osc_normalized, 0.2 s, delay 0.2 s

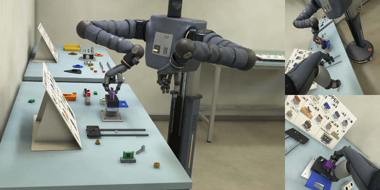R 396 -42 987, 1 -1 -100, 84 -55 1, 15, tips 15 31 124, 24 61 125, 6 62 125, -10 42 56, -22 42 51. L 448 372 1088, 0 0 -100, 34 94 0, 63, tips 15 -8 125, 24 -86 125, 7 -86 126, -10 -40 66, -21 -39 59. Base. Camera 1601 1382 1490, -68 -69 -27, -72 69 8

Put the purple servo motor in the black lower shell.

[0.000, 0.000, 0.000, 0.000, 0.000, 0.000, 0.98, 0.000, 0.000, 0.000, 0.000, 0.000, 0.000, 0.000, 0.000, 0.000, 0.000, 0.000, 0.000, 0.000, 0.000, 0.000, 0.000, 0.000, 0.000, 0.000, 0.000, 0.000, -0.31, 0.000, 0.000, 0.000, 0.000, 0.000, 0.000, 0.000, 0.000, 0.000, 0.000, 0.000, 0.000, 0.000, 0.000, 0.000, 0.000, 0.000, 0.000]
